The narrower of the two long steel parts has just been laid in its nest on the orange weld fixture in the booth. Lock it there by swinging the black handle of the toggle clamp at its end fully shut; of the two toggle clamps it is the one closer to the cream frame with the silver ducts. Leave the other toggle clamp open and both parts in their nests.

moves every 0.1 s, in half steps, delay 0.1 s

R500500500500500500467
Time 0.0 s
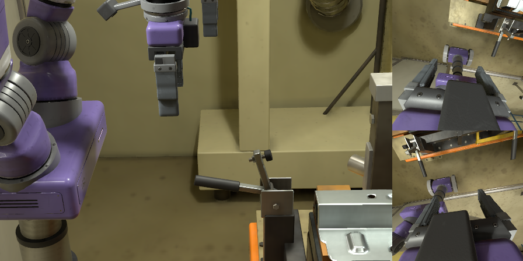C528 R483609479500600500494500400094e411557498 L502618584500600500494500400094e438558623

R501504503
R501508507499500497500
R502518514500500496500
R503528521499500493500
R505536530500500491500
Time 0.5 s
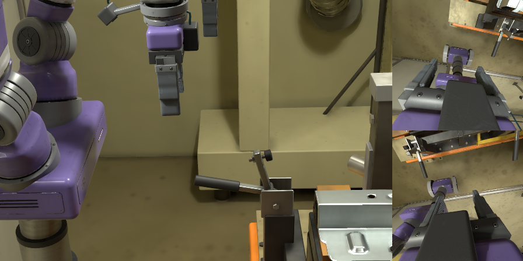C528 R484612481502600500494500400063e410557498 L502618584500600500494500400094e438558623

R507544539499500488500
R509550549501500485500
R510554555499500484500
R509558556499500484500
R509562556500500482500
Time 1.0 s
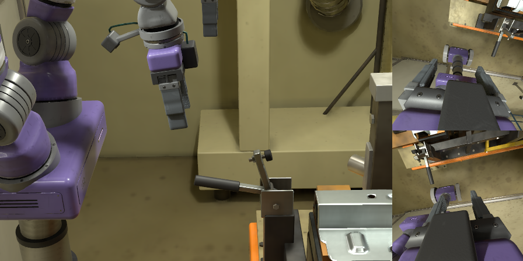C528 R486625493514599499494500400061e404556500 L502618584500600500494500400094e438558623

R510564559501500480500
R508564560499500479500
R508566560498500481500
R511566562498500481500
R513566558500500482500
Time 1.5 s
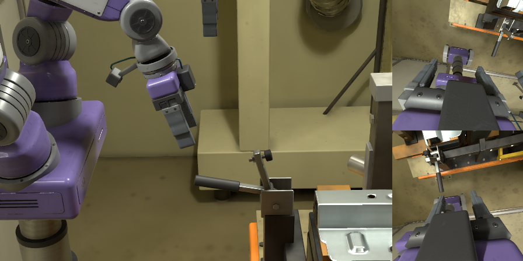C528 R489643509531595497494499400061e403555501 L502618584500600500494500400094e438558623

R513566554500500482500
R510560550499500484500
R507552548500500487500
R508544542500500487500
R508538533499500488500
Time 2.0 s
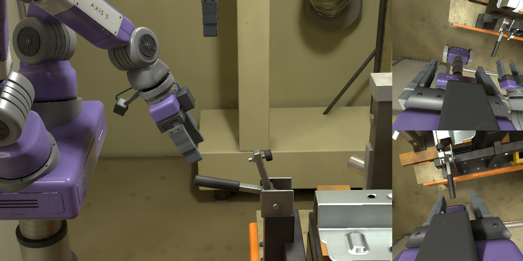C528 R492659523544590497494500400061e414556500 L502618584500600500494500400094e438558623

R506528523500500491500
R503518515501500494500
R501510507
R499504502
hold
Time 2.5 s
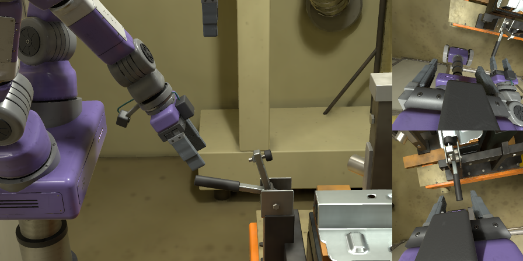C528 R493665528550587497494500400061e422558501 L502618584500600500494500400094e438558623

hold
hold
R504508500
R506518501
R511532501
R516542499
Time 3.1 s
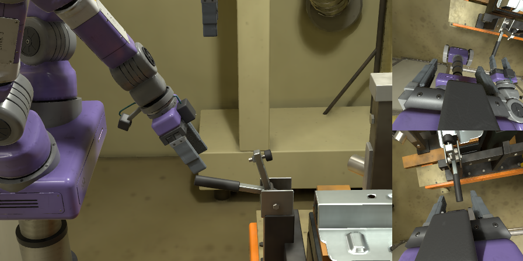C528 R493667528550587497494500400061e424559501 L502618584500600500494500400094e438558623

R519550498
R518552500
R517552502
R515548501
R512536499
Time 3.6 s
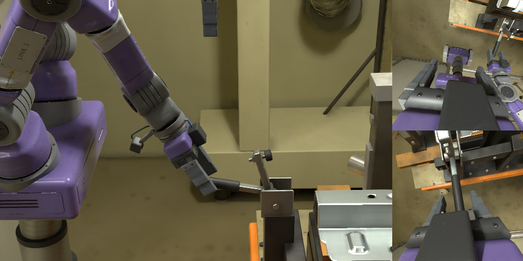C528 R499682528550587497494500400061e442568499 L502618584500600500494500400094e438558623

R508524497
hold
hold
R500500500
hold
R500500500500500500495
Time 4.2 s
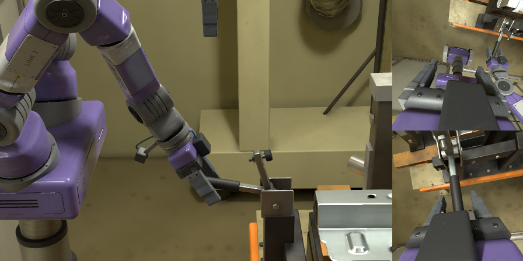C528 R500685528550587497494500400061e445571498 L502618584500600500494500400094e438558623

hold
R499500502500500500495
R500500500500500500495
R500500500500500500495
R500500500500500500495
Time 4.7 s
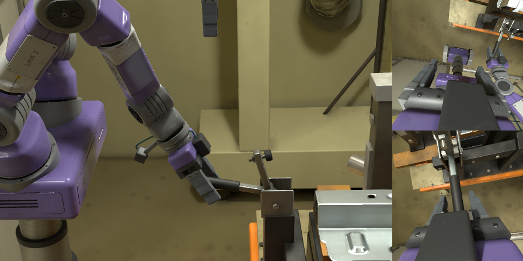C528 R500685528550587497494500400051e445571498 L502618584500600500494500400094e438558623

R500500500500500500495
R500500500500500500495
R500500500500500500495
R500500500500500500495
R500500500500500500495
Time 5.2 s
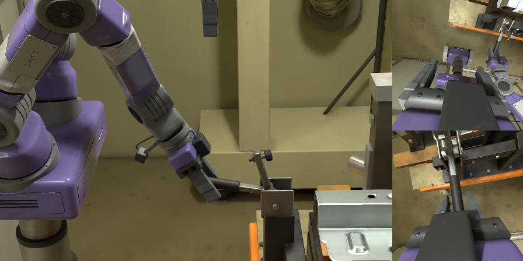C528 R500685528550587497494500400039e445571498 L502618584500600500494500400094e438558623

R500500500500500500495
R500500500500500500495
R500500500500500500495
R500500500500500500495
R500500500500500500495
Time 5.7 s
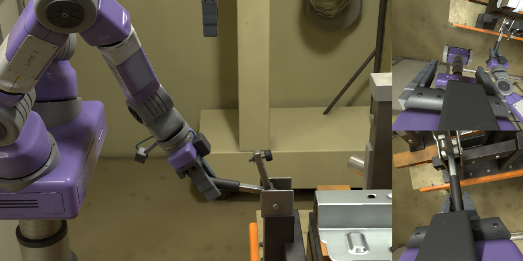C528 R500685527550587497494500400027e445571498 L502618584500600500494500400094e438558623

R500500500500500500495
hold
R500500500500500500495
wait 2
R499498502
R500494500
R502488501501500503500
R504480500
R509474500499500502500
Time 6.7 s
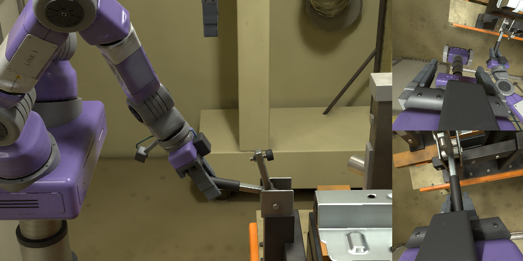C528 R500685527549587497494500400027e444570499 L502618584500600500494500400094e438558623

R512474499500500504500
R516470499500500504500
R519468498500500504500
R521468497500500504500
R523468498500500504500
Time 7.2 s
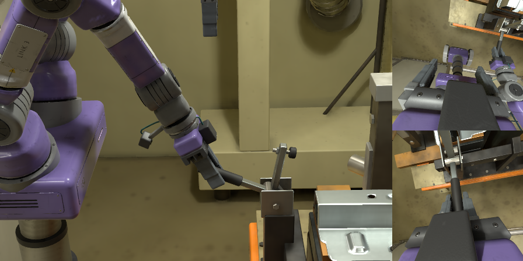C528 R502677527545589497494500400027e439565502 L502618584500600500494500400094e438558623

R526468498500500504500
R528470498500500504500
R528474498500500504500
R528478498500500504500
R529480497
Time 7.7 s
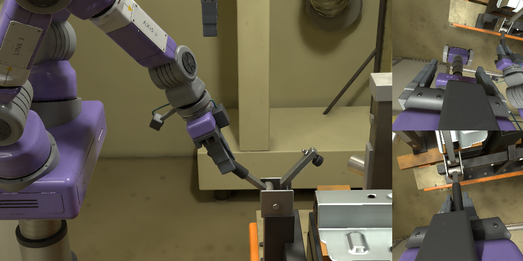C528 R508669527540591497494500400027e436564502 L502618584500600500494500400094e438558623

R529484497501500503500
R525488499500500504500
R522490500
R516494499
R512498499500500500500
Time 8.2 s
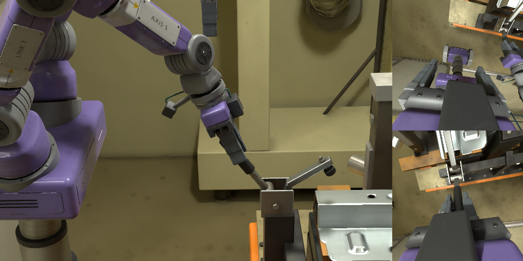C528 R513665527538593498494500400027e438565501 L502618583500600500494500400094e438558623

hold
hold
hold
R507502499499500502490
R510502498
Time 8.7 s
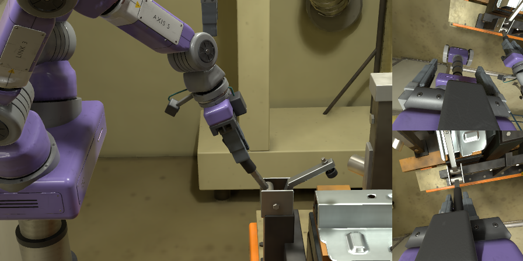C528 R514664527537593498494500400027e438565501 L502618584500600500494500400094e438558623

R512500499
R514500498501500503500
R514500498
R514500498
R514500498499500502500
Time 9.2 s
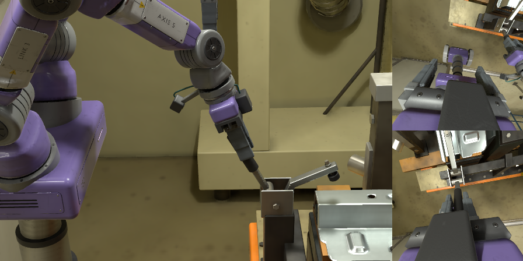C528 R516663527536593498494500400027e439566500 L502618584500600500494500400094e438558623

R516500499
R516502499499500502500
R514504498
R516504499499500502500
R516506499
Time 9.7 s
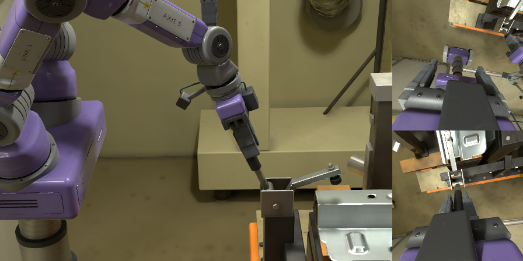C528 R519661526534594498494500400027e441567500 L501618584500600500494500400094e438558623

R516506499499500502500
R513508500499498502500
R516508499499498502500
R519508498
R519508498500500500500
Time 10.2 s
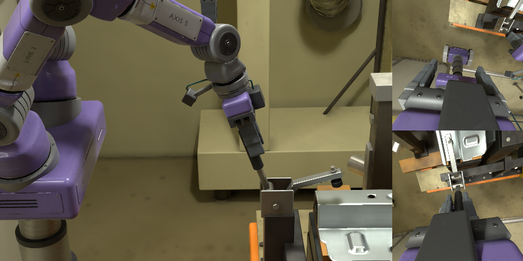C528 R521661526532595498494500400027e443569500 L501618584500600500494500400094e438558623

R517508497
R516510499499498502500
R518510500499498502500
R518512500501498503500
R516512499
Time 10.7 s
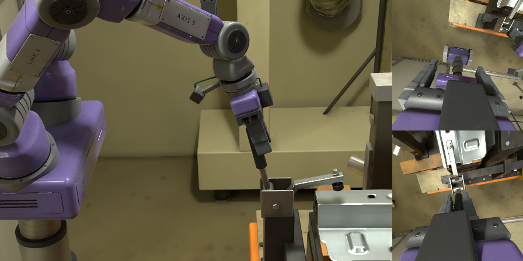C528 R525660526531595498493500400027e445570500 L501618584500600500494500400094e438558623

R513512500499498502500
R515512501499498502500
R516512499
R516512499499498502500
R513514500501498503500
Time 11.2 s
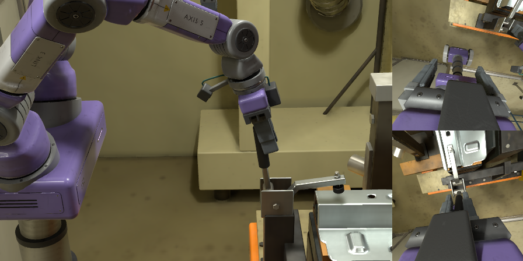C528 R528659526529596498493500400027e448572501 L501618584500600500494500400094e438558623

R512514499501498503500
R512514499
R514514498499498502500
R514514498
R513514500499498502500
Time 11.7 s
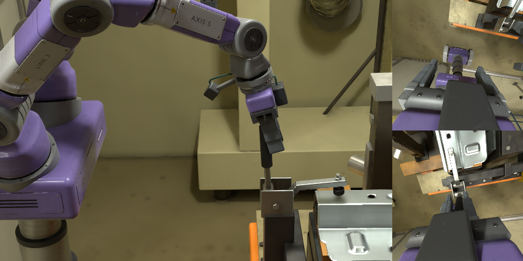C528 R530659526527596498493500400027e450574501 L501618584500600500494500400094e438558623

R512516499501498503500
R512516499500498504500
R514516498
R513516500
R512518499499498502500
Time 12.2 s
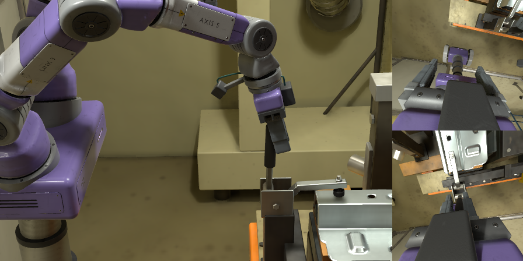C528 R533659525525597498494500400027e453576501 L502618584500600500494500400094e438558623

R512518499
R512520499
R511520496501500503500
R511520496500500504500
R511520496
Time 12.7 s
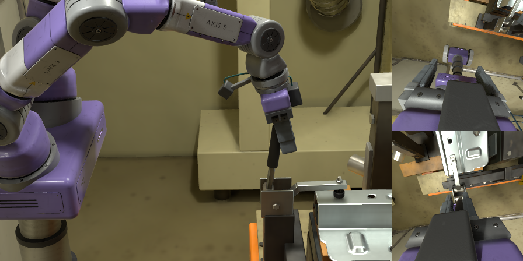C528 R536660525524597499494500400026e455578502 L502618584500600500494500400094e438558623

R511522496
R511522496499500502500
R511522496
R511522496500500504500
R508522497
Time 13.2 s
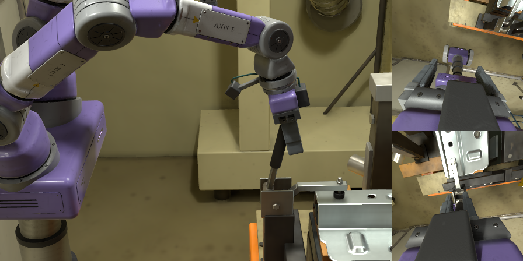C528 R539660525523597499494500400026e458581503 L502618584500600500494500400094e438558623

R508524497
R505522498499500502500
R501522498
hold
hold
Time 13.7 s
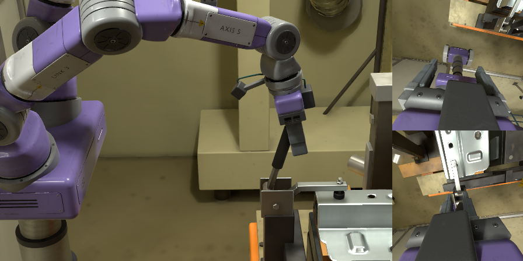C528 R541661525521598499494500400026e460583503 L502618584500600500494500400094e438558623

R499520497498502499508
R501520498498502495500
R501520498498500490500
R501522498498500486500
R501522498498500481500
R504518497500500478500
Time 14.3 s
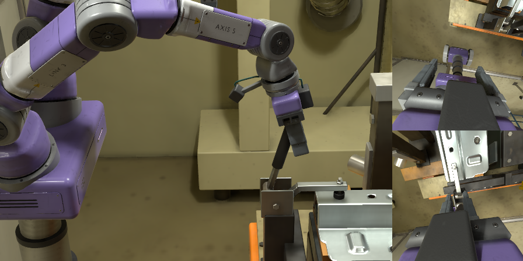C528 R542662525528596498494499400027e458581503 L502618584500600500494500400094e438558623

R504516497500500478500
R505518498497500479500
R505518498498500481500
R503518499499500484500
R501518498500500487500
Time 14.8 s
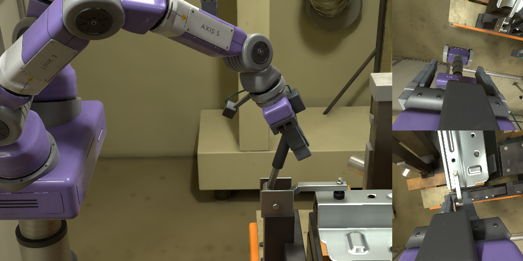C528 R543663525547588497494499400027e454576504 L502618584500600500494500400094e438558623

hold
R498512499499502497500
hold
R498510499500500500500
hold
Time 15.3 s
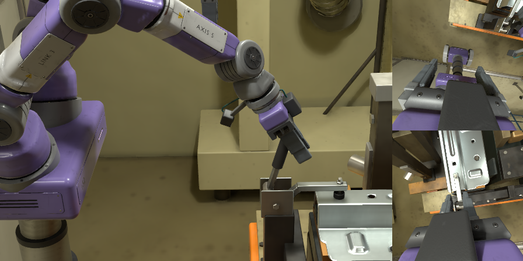C528 R544664525553585497494500400027e453574506 L502618584500600500494500400094e438558623

hold
R501508498500500500490
R505510498499500502500
R508510497
R512512499501500503500
R514512498500502504500
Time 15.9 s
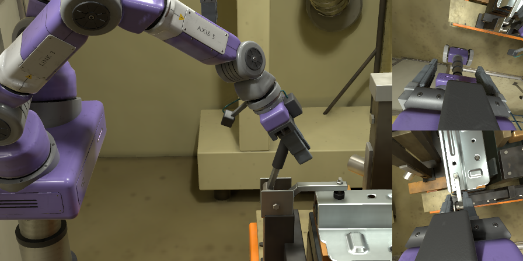C528 R544665525552585497494500400027e454575505 L501618584500600500494500400094e438558623

R519514498
R523514498501500503500
R525516499501500503500
R528516498500500504500
R526516498
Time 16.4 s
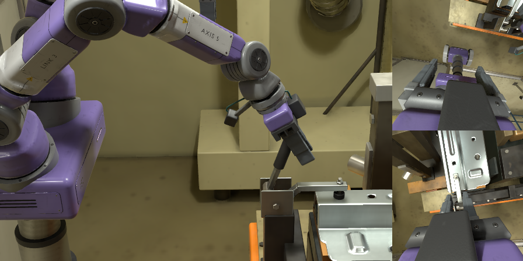C528 R547666525549587497494500400026e457578505 L501618584500600500494500400094e438558623

R503502499500500500500
R503502499500500500500
R502502501
hold
hold
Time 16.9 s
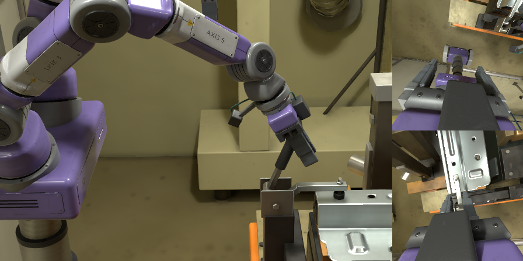C528 R547666525549587497494500400026e457578505 L502618584500600500494500400094e438558623

hold
R504504500501500503500
R505504498500500504500
R508506497500500504500
R510506498
R513508497501500503500
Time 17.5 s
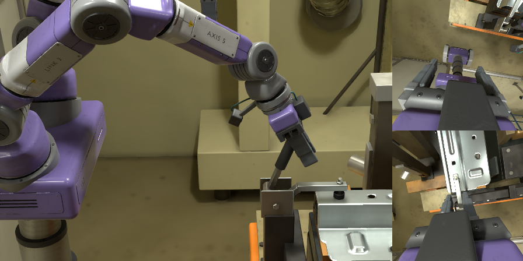C528 R546666525547588497494500400026e457579505 L501617584500600500494500400094e438558623

R514510498
R516510499501500503500
hold
hold
hold
